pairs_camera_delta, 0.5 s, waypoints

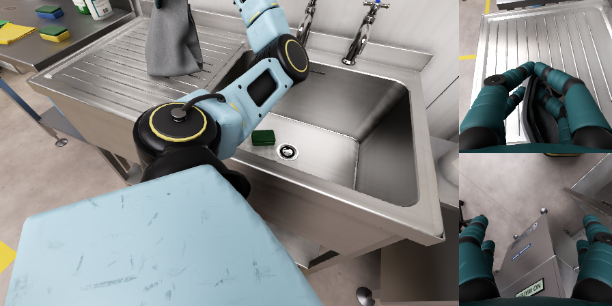R 427 301 110, 0 60 80, -34 -75 56, 112, tips 19 -66 131, 19 66 131, -19 66 131, -19 -66 131. L -182 -412 532, -67 14 73, 50 -64 58, 0, tips 18 4 132, 19 -6 133, -19 -18 132, -19 4 132. Camera 1302, 0 -59 -80

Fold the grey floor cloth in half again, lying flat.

R: position x=+0 y=+0 z=+0 thumb thumb_x=+0 thumb_y=+0 thumb_z=+0 index index_x=+0 index_y=+0 index_z=+0 middle middle_x=+0 middle_y=+0 middle_z=+0 ring ring_x=+0 ring_y=+0 ring_z=+0 | L: position x=+0 y=+0 z=+0 grip=+1 thumb thumb_x=+0 thumb_y=-16 thumb_z=-9 index index_x=+0 index_y=+26 index_z=-15 middle middle_x=+0 middle_y=+22 middle_z=-10 ring ring_x=+0 ring_y=-21 ring_z=-13
